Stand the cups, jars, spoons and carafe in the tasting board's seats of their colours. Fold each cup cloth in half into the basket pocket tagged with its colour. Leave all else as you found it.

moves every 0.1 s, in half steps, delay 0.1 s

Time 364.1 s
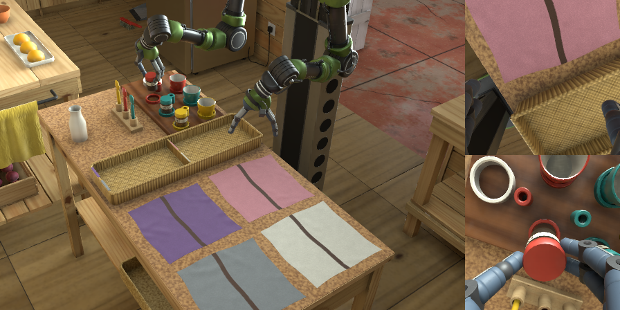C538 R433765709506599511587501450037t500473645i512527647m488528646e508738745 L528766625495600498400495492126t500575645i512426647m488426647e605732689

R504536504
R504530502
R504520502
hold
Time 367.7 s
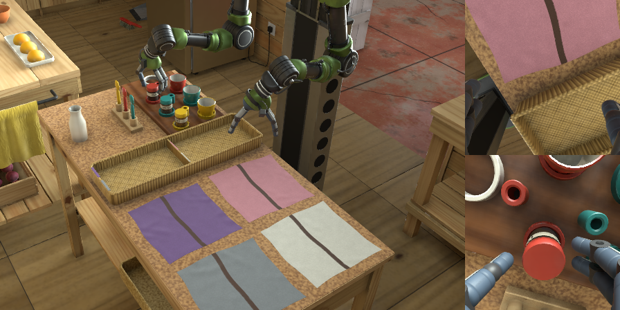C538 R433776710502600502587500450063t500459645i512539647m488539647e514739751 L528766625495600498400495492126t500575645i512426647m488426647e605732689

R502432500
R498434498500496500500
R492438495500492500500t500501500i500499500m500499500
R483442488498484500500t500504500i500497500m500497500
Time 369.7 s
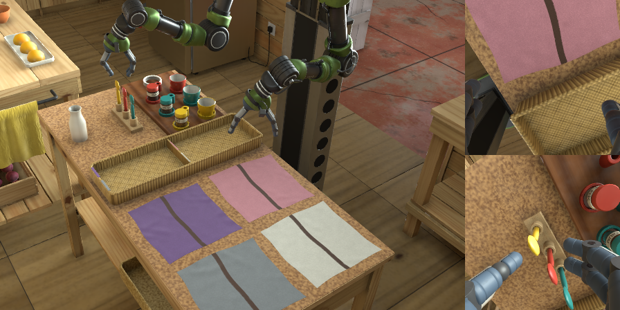C538 R406752692500600500598500519044t500469645i512531646m488531646e490734736 L527766625495600498400495492126t500575645i512426647m488426647e605732689

R491520493
R496528498
R500536500
R500542502
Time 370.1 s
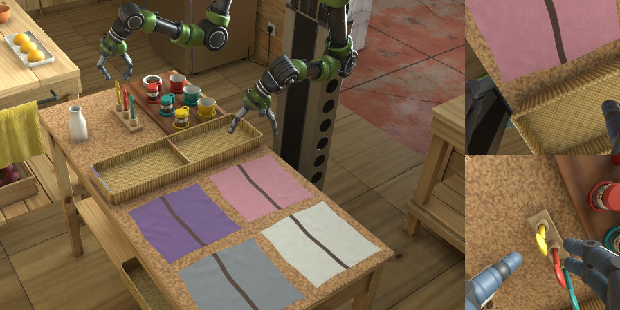C538 R404755690500600500598500522045t500469645i512531646m488531646e489733736 L528766625495600498400495492126t500575645i512426647m488426647e605732689

R500542502
R500538500
R502530500
R502520500
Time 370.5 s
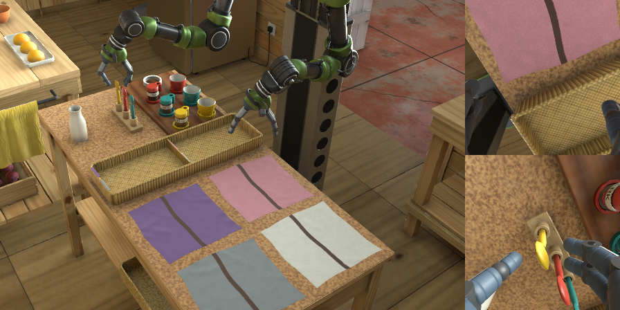C538 R404762690500600500598500522045t500469645i512531646m488531646e491734737 L528766625495600498400495492126t500575645i512426647m488426647e605732689

hold
hold
hold
hold
R500498500t500504500i500496500m500497500
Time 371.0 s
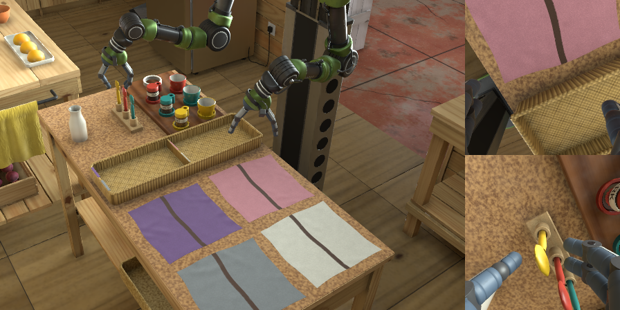C538 R404764690500600500598500522045t500469645i512531646m488531646e492734737 L528766625495600498400495492126t500575645i512426647m488426647e605732689

R498496498i500495500m500496500
Rt500504500m500496500
Rt500504500i500495500m500496500
Rt500504500i500496500m500496500
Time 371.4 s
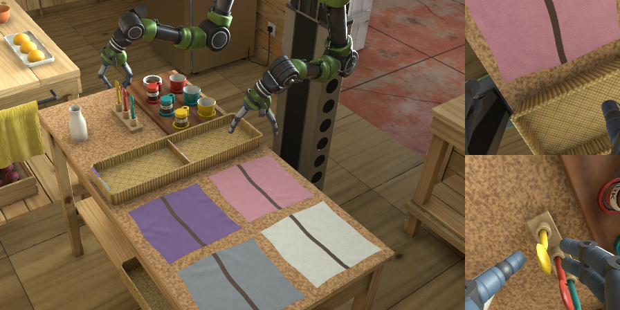C538 R404764690500600500598500522037t500473645i512526646m488527646e491734737 L528766625495600498400495492126t500575645i512426647m488426647e605732689

Rt500504500i500496500m500496500
Rt500504500i500496500m500496500
Rt500504500i500496500m500496500
Rt500504500i500496500m500496500
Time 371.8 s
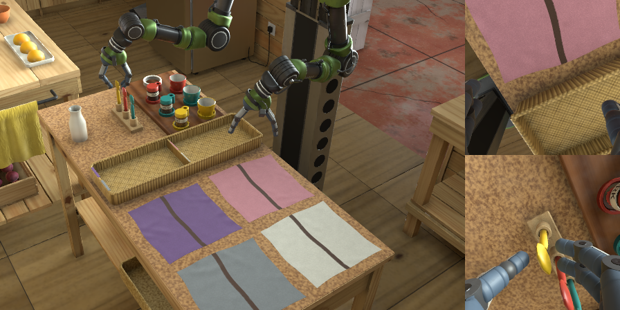C538 R404764690500600500598500522027t500478645i512521646m488522646e491734737 L528766625495600498400495492126t500575645i512426647m488426647e605732689

Rt500504500i500496500m500496500
Rt500504500i500496500m500496500
Rt500504500i500496500m500496500
Rt500504500i500496500m500496500
